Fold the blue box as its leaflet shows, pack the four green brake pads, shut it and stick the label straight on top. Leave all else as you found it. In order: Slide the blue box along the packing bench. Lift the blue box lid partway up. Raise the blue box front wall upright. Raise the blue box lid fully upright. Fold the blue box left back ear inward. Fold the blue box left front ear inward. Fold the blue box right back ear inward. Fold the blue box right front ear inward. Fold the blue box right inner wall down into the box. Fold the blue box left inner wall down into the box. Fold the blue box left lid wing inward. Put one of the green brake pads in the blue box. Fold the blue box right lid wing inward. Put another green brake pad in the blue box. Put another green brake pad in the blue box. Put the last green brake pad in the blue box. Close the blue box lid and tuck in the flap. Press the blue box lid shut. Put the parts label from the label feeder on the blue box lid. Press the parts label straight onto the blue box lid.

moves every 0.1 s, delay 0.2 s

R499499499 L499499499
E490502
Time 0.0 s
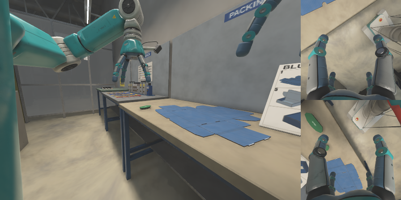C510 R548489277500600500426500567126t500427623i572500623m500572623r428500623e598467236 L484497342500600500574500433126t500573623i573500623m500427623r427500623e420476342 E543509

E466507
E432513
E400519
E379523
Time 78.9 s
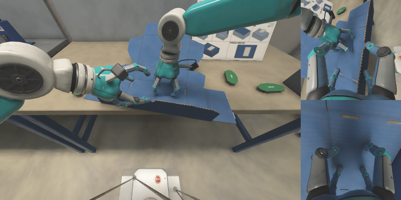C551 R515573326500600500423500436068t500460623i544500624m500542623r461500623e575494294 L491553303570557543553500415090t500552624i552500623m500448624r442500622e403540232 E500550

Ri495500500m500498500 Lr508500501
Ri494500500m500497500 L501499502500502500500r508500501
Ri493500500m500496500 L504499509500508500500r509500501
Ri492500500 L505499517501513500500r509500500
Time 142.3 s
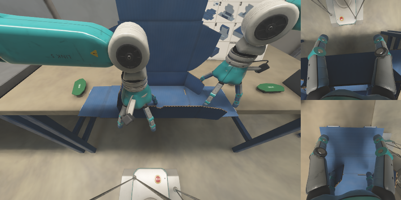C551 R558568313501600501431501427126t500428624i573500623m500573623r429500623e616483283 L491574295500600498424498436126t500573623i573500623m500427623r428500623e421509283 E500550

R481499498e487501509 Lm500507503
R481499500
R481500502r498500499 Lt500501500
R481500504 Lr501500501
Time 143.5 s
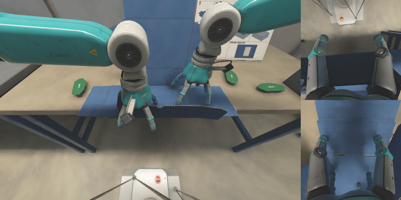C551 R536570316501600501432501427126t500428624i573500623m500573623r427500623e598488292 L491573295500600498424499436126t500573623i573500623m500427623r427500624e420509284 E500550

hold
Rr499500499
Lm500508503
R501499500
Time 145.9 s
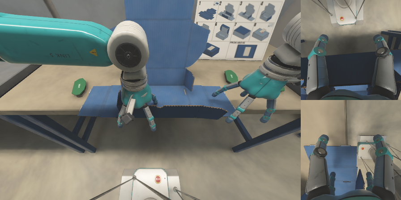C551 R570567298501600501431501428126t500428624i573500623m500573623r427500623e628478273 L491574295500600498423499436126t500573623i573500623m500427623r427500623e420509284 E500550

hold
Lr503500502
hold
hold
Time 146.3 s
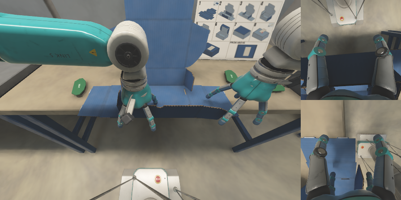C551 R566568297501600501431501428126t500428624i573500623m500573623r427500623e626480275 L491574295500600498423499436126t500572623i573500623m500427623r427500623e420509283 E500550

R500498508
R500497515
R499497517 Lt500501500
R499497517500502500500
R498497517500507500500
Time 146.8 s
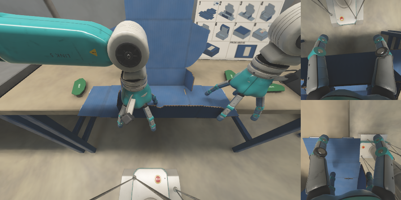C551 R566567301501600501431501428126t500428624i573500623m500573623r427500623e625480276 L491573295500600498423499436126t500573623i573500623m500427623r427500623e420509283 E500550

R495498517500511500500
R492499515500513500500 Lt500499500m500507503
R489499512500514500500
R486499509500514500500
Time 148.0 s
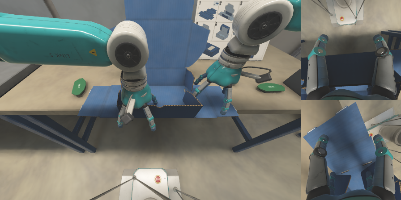C551 R551567309501600500405501470126t500428624i573500623m500570623r427500623e614486284 L491574295500600498423499436126t500572623i573500623m500427623r427500623e420509283 E500550

R487499489500505500500
R488499488500504500500
R489499487500503500500 Lm500507502r504500502
R491499486500503500500
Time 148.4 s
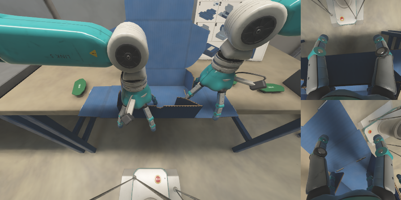C551 R545567305501600500402501479126t500428624i573500623m500573623r427500623e610488285 L491574295500600498423499436126t500572623i573500623m500427623r427500623e420509283 E500550

R493499486 Lt500501500
R495499491
hold
hold
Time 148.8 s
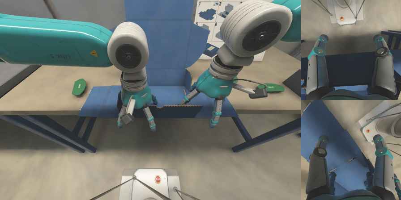C551 R542567299501600501402501483126t500428624i573500623m500573623r427500623e609490286 L491574295500600498423499436126t500573623i573500623m500427623r427500623e420509283 E500550

Lt500499500
R500499500500500500500 Lr505500502
hold
R501499502
R508499510500499500500
R517498517500498500500
R523498515500497500500
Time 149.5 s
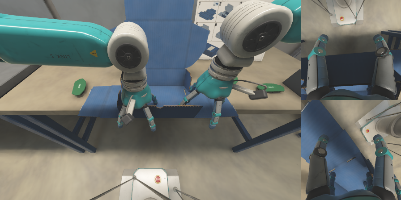C551 R542567299501600501401501483126t500428624i573500623m500573623r427500623e609490286 L491574295500600498423499436126t500573623i573500623m500427623r427500623e420509283 E500550

R527497509500497500500m500499500
R528498505500497500500
R527499503500497500500
R524501494503496499500
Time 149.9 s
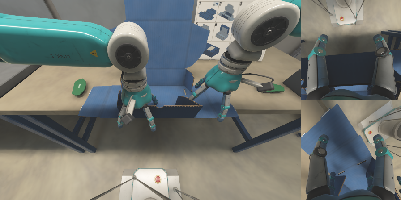C551 R551567305501600501402501479126t500428624i573500623m500574623r427500623e615487283 L491574295500600498423499436126t500573623i573500623m500427623r427500623e420509283 E500550

R520502485506495499500
R517503479507495500500 Lm500506503
R516504477507495500500
R515504476508494499500 Lr505500503
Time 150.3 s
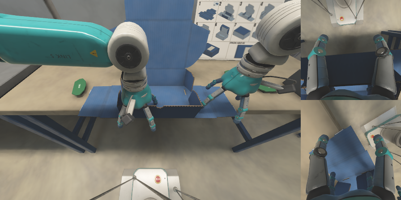C551 R562568302501600505404502473126t500428624i573500623m500573623r427500623e623484277 L491574295500600498423499436126t500573623i573500623m500427623r427500623e420509283 E500550

R515505476509494499500
R514507477509495499500
R514509476510495498500
R512511476512494498500 Lm500506502
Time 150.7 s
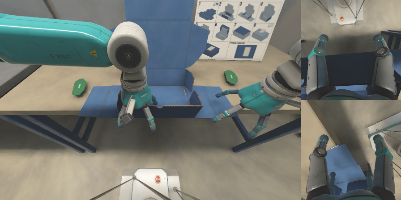C551 R569570292500598518406507465126t500428624i573500623m500573623r427500623e631485268 L491574295500600498423499436126t500573623i573500623m500428624r427500624e420509283 E500550

R510513477514493498500 Lr505500501
R510514479514494498500
R509516481514494498500
R506520489515495498500e500521481
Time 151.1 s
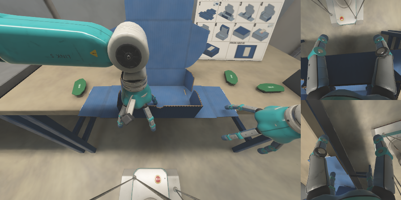C551 R574575282501594535410516459126t500428624i573500623m500573623r427500623e637490257 L491574295500600498423499436126t500573623i573500623m500428624r427500624e420509283 E500550

R504524498515496498500 Lm500506502r506500502
R503525505514497498500
R502523509511498498500
R501515517507499499500
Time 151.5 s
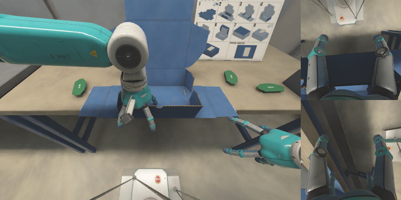C551 R578585277500584555414528457126t500428624i573500623m500573623r427500623e638499248 L491574295500600498423499436126t500573623i573500623m500427623r427500623e420509283 E500550

R500506523504500500500
R500500517
Lt500501500
Lm500506501
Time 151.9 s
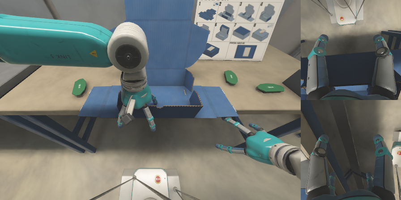C551 R578592284500576564415534460126t500428624i573500623m500573623r427500623e634505247 L491574295500600498423499436126t500573623i573500623m500427623r427500623e420509283 E500550

hold
Lt500500501m500506502r507500503
hold
hold
R500495502501500500500 Lt500499500
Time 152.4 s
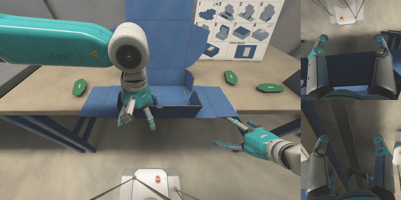C551 R578592286500576565415534460126t500428624i573500623m500573623r427500623e634505248 L491574295500600498423499436126t500574623i573500623m500427622r427500623e420509283 E500550

R501491503502500500500 Lt500499500
R501489502
R501489501 Lt500499499
R501489501500499500500 Lm500506503
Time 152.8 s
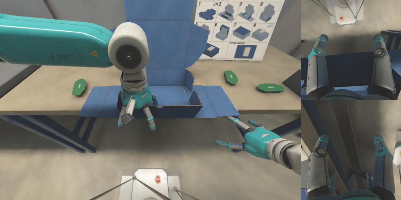C551 R578590286500575566415534460126t500428624i573500623m500573623r428500623e635505247 L491574295500600498423499436126t500573624i573500623m500427623r427500623e420509283 E500550

R500489501
R501489501499499499500
R501489502 Lt500501500
R501489502499499499500r499500499 Lr507500503
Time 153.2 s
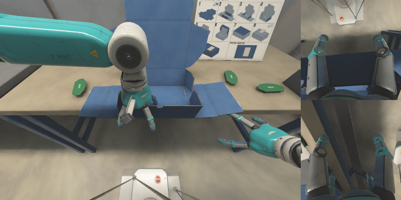C551 R578586286499575566415535459126t500428624i573500623m500573623r428500624e636502247 L491574295500600498423499436126t500572623i573500623m500427623r427500623e420509283 E500550

R501488502499498499500r498500499
R500486504498498498500
R499482506496497498500e502484511
R499480508495497498500r497500499
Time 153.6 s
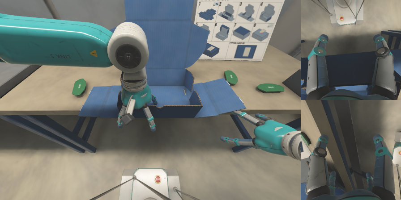C551 R579582287499576565417536457126t500428624i573500623m500573623r429500624e638498248 L491574295500600498423499436126t500573623i573500623m500428623r427500623e420509283 E500550

R499481508494497497500
R498481508494497497500
R497480508493497498500r498500499
R496481509492497498500 Lm500506502r507500502
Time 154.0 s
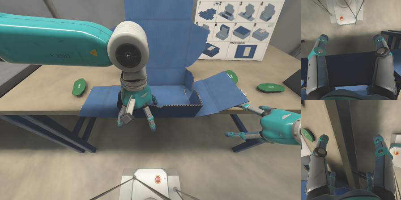C551 R579574289500581559420536451126t500428624i573500623m500573623r427500623e639490253 L491574295500600498423499436126t500573623i573500623m500427623r427500623e420509283 E500550

R496482509492497498500r499500499
R495482509492497499500
R495482510491497499500
R495482511491497498500 Lm500506502
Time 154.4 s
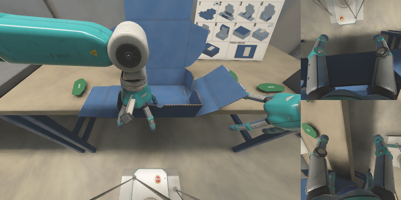C551 R577566293500586550424533444126t500428624i573500623m500573623r426500623e639482258 L491574295500600498423499436126t500573623i573500623m500427623r427500623e420509283 E500550

R494484512492498498500
R493485512492498499500r499500500
R493484512491498500500r501500500
R493485513491498499500
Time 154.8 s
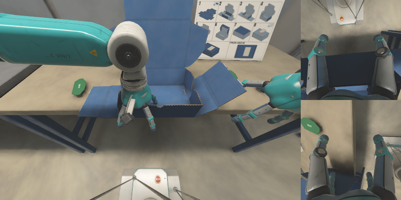C551 R575559297500592539427527437126t500428624i573500623m500573623r426500623e637474264 L491574295500600498423499436126t500573623i573500623m500427623r427500623e420509283 E500550

R492486513491498499500
R492486513491499500500r499500500
R492487514491499500500r498500500 Lr508500503
R492487514492499499500e488488515
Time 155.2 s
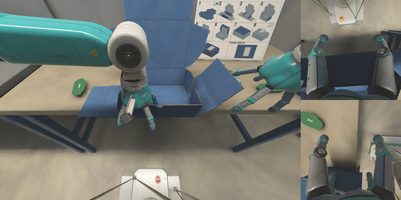C551 R572554302500596526430519432126t500428624i573500623m500573623r429500623e633468269 L491574295500600498423499436126t500573623i573500623m500427623r427500623e420509283 E500550

R491487513492500499500
R490488513492500500500r498500499 Lt500499501
R488489513492500500500
R487489511493500500500
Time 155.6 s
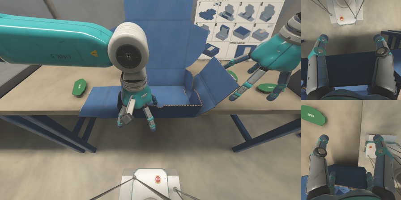C551 R568549307501599514430510429126t500428624i573500623m500573623r428500624e628464275 L491574295500600498423499436126t500573623i573500623m500427623r427500623e420509283 E500550

R485490508494500500500
R484490506496500500500r501500500 Lm500507503r508500504
R483492504498500500500m500500501
R482494503499500500500
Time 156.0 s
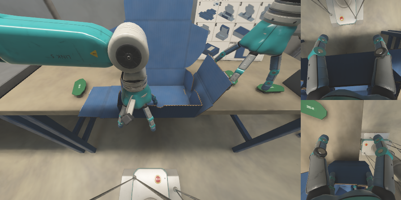C551 R562544312501600503430503428126t500428624i573500623m500573623r426500623e622462281 L491574295500600498423499436126t500572624i573500623m500427623r427500623e420509283 E500550

R482495502 Lt500501499
R489497501
R496498500m500501499
Lr507500502
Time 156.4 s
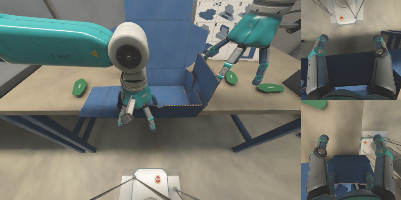C551 R555542313501600501431501428126t500428624i573500623m500572624r428500623e616463285 L491574295500600498423499436126t500572624i573500623m500427623r427500624e420509283 E500550

Rm500502499
Lm500506502
Rm500503499
hold
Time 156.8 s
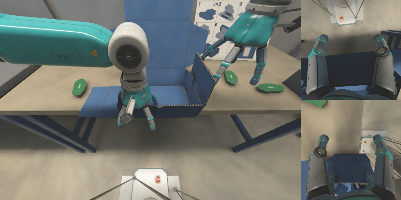C551 R554542313501600501431501428126t500428624i573500623m500571624r428500623e616463286 L491574295500600498423499436126t500573623i573500623m500427623r427500623e420509283 E500550

R495499500m500503498
R491498501
R489498501
R488499500 Lt500499501
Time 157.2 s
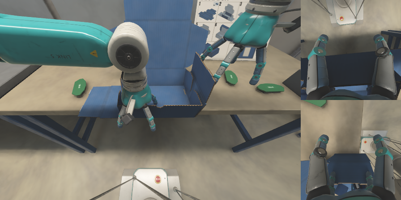C551 R553542312501600501431501428126t500428624i573500623m500572624r428500623e615463286 L491574295500600498423499436126t500573623i573500623m500427623r427500623e420509283 E500550

R488499500
R489500500
R489501501
R489502501 Lr508500502
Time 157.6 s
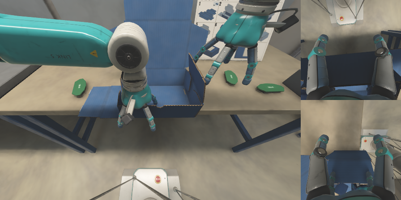C551 R548542312501600501431501428126t500428624i573500623m500572623r428500623e612464289 L491574295500600498423499436126t500572624i573500623m500427623r427500623e420509283 E500550

R489502501m500504499
R489503500 Lt500500499
R490505500
R492506500e492503504 Lt500501499m500507502r508500503
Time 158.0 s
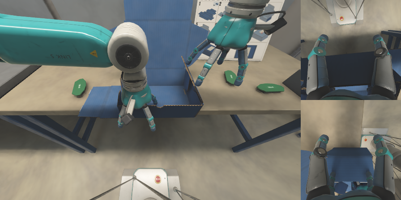C551 R544543313501600501431501428126t500428624i573500623m500572623r428500623e608465291 L491574295500600498423499436126t500572624i573500623m500427623r427500623e420509283 E500550

R495503500 Le501506497
hold
R499499500m500504499
hold
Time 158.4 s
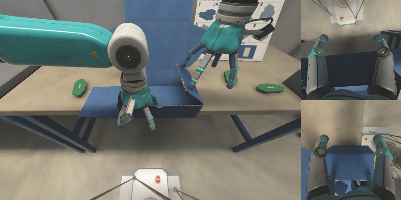C551 R540545313501600501431501428126t500428624i573500623m500573623r428500623e605466292 L491574295500600498423499436126t500573623i573500623m500427623r427500622e420510283 E500550

Lr508500504
Rm500502499
R499500500 Lm500507503
R495503500m500501499
R492506500
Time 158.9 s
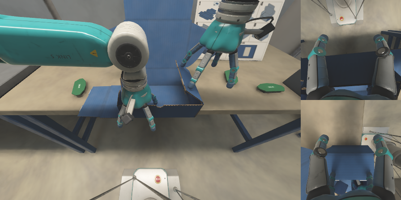C551 R540545313501600501431501428126t500428624i573500623m500574623r428500623e605466292 L491574295500600498423499436126t500573623i573500623m500427623r427500623e420510283 E500550

R491508500m500501498 Lr508500503
R492509500m500501498
R494509501
R495510501
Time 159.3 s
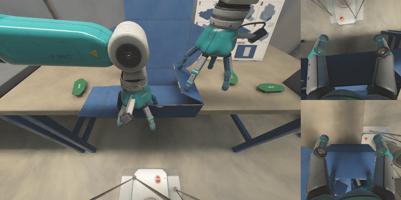C551 R538548312501600500431501428126t500428624i573500623m500573623r428500623e602468293 L491574295500600498423499436126t500573623i573500623m500427623r427500623e420510283 E500550

R496511500m500501500r499500500
R497512500m500499502r498500500
R498513500
R499513500 Lt500500501
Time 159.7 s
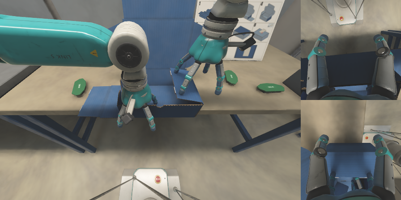C551 R535552312500600501430501428126t500428624i573500623m500574621r428500623e600472294 L491574295500600498423499436126t500573623i573500623m500427623r427500623e420510283 E500550

R500508500m500498501
Rm500497501 Lr508500502
Lt500499500
Rm500497501
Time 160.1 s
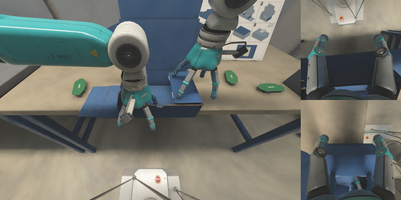C551 R535556312500600501430500428126t500428624i573500623m500574623r427500623e599474294 L491574295500600498423499436126t500573623i573500623m500427623r427500623e420510283 E500550

hold
Rm500497501
R500501501t500504500i496500500m500493501r505500500
R495503501t500512500i488500500m500487501r513500500
R490505501m500486501
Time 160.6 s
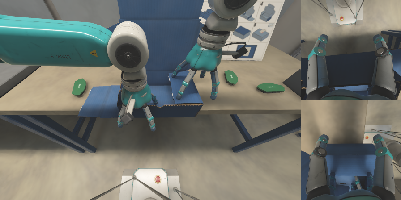C551 R535557312500600501430500428126t500428624i572500623m500574623r427500623e599475294 L491574295500600498423499436126t500572623i573500623m500427623r427500623e420510283 E500550

R492507500t500509499i490500499m500486501r513500500 Lr509500503
R497509500t500506500i490500500m500486501r514500501e492503502
R500511500t500505500i489500500m500485501r515500501 Lr509500504
R502512499t500504500i495500500m500484502r515500502
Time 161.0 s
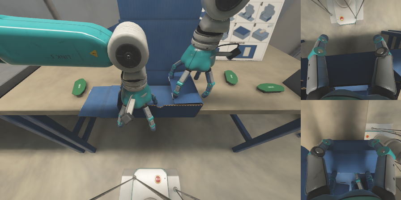C551 R531557313499600501431500428111t500441623i558500623m500566622r436500622e596476295 L491574295500600498423499436126t500572623i573500623m500427623r427500623e420510283 E500550

R504514498t500505500i496500500m500483502 Lt500501500
R506516499t500505500i501500500r509500502
Rt500506500
Rm500493501r506500501
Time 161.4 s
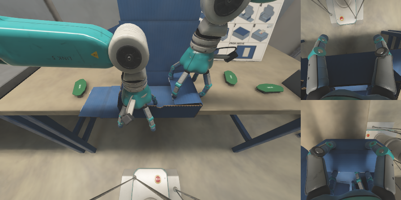C551 R531560313497600501431499428099t500447624i552500623m500560622r442500622e596476295 L491574296500600498423499436126t500573623i573500623m500427623r427500623e420510283 E500550

R502501500t500498500m500493501r505500500 Lt500499500
R502501500t500493500
Rr505500500
Rr506500500
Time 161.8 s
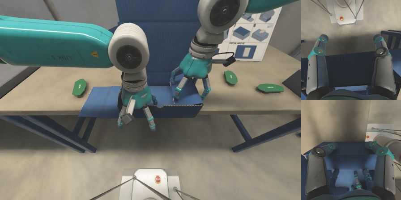C551 R531562312499600501430500428091t500450624i553500623m500554623r446500623e595478295 L491574295500600498423499436126t500573623i573500623m500427623r427500623e421510283 E500550

Rt500502500i499500500m500498501r502500501 Lr509500503
Rt500515499i482500499m500481499r519500499 Lm500506503
Rt500526497i466500494m500464494r535500494
Rt500530494i459500488m500455488r544500488
Rt500521495i468500491m500473493r527500493
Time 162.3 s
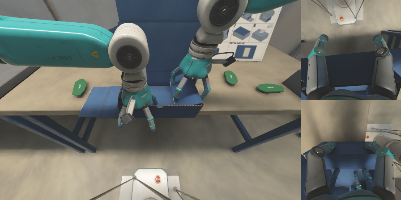C551 R531562312499600501431500428089t500450624i549500623m500552623r448500623e595478295 L491574295500600498423499436126t500572623i573500623m500427623r427500623e421510283 E500550

Rt500522494i470499489m501487497r514499497
Rt500512497i480498494m502504504r497498504
Rt500507498i486497496m503510505r492497504 Lt500501500m500506502
Rt500503500i491497498m503513505r489497505 Lr509500503
